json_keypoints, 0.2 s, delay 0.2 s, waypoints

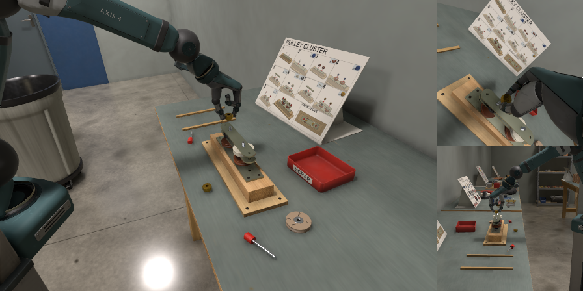R 411 -455 162, 0 0 -100, 59 -80 0, 10, tips 15 29 124, 15 64 125, 7 45 63. Base. Camera -323 -593 505, 84 20 -51, 19 -98 -7
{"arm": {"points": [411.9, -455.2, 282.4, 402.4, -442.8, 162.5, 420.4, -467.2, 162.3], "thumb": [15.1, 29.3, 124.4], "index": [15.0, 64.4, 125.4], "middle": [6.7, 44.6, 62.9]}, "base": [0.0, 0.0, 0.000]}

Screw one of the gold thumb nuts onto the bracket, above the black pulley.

{"arm": {"points": [410.0, -456.5, 267.3, 404.0, -448.7, 147.3, 415.9, -464.7, 147.3], "thumb": [16.4, 41.3, 121.0], "index": [17.0, 50.7, 121.5], "middle": [6.6, 44.7, 62.9]}, "base": [0.2, 0.0, 0.001]}
